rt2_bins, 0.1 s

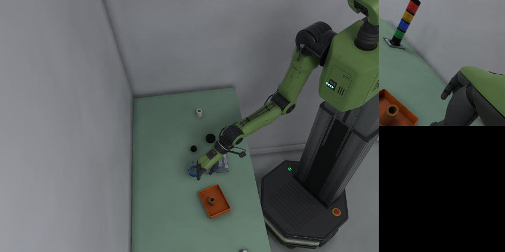R 568 -196 138, 28 -2 -96, 96 -7 28, 30, tips 15 15 125, 15 78 126, 7 43 74, -10 40 66. Camera 966 388 1478, -30 -50 -81, -80 60 -7

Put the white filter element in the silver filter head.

0 122 110 128 127 128 120 174 128 128 128 128 128 128 128 128 128 128 128 128
